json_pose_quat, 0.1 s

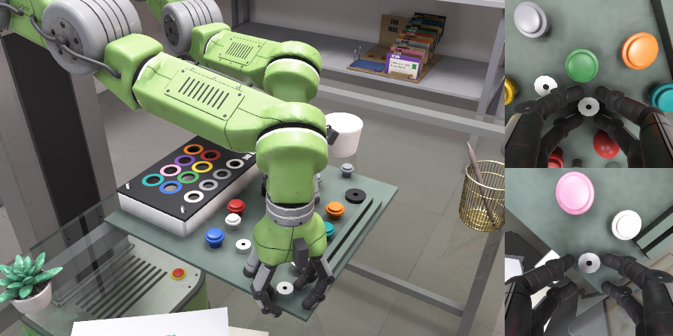R 685 -183 23, 0 0 -100, 67 74 0, 28, tips 18 -22 147, 18 22 146, -18 22 146, -18 -22 147. L 589 -7 23, 1 0 -100, 87 -49 1, 11, tips 18 14 147, 18 -14 146, -18 -13 146, -18 14 146. Base. Camera 912 -600 551, -47 69 -55, 84 55 -2
{"right": {"position": [0.685, -0.183, 0.023], "rotation": [0.001, 0.362, 0.932, 0.000], "gripper": 0.028, "thumb": [0.018, -0.022, 0.147], "index": [0.018, 0.022, 0.146], "middle": [-0.018, 0.022, 0.146], "ring": [-0.018, -0.022, 0.147]}, "left": {"position": [0.589, -0.007, 0.023], "rotation": [0.002, 0.862, 0.507, 0.002], "gripper": 0.011, "thumb": [0.018, 0.014, 0.147], "index": [0.018, -0.014, 0.146], "middle": [-0.018, -0.013, 0.146], "ring": [-0.018, 0.014, 0.146]}, "base": [0.000, 0.000, 0.000]}

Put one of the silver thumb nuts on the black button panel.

{"right": {"position": [0.684, -0.183, 0.021], "rotation": [0.001, 0.362, 0.932, -0.001], "gripper": 0.023, "thumb": [0.018, -0.017, 0.147], "index": [0.018, 0.018, 0.146], "middle": [-0.018, 0.018, 0.146], "ring": [-0.018, -0.017, 0.147]}, "left": {"position": [0.589, -0.006, 0.021], "rotation": [0.001, 0.862, 0.507, 0.001], "gripper": 0.006, "thumb": [0.018, 0.009, 0.147], "index": [0.018, -0.010, 0.146], "middle": [-0.018, -0.009, 0.146], "ring": [-0.018, 0.009, 0.146]}}
